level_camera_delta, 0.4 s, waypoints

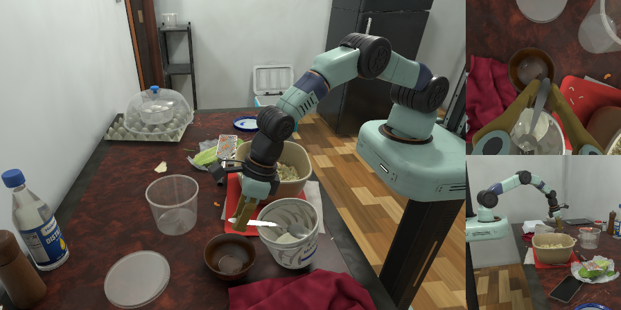R 10 429 447, -28 96 -8, -1 8 100, 13. Camera 1281, -1 51 86, 100 1 0

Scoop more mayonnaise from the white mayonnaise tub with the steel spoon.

R510496501500500496487
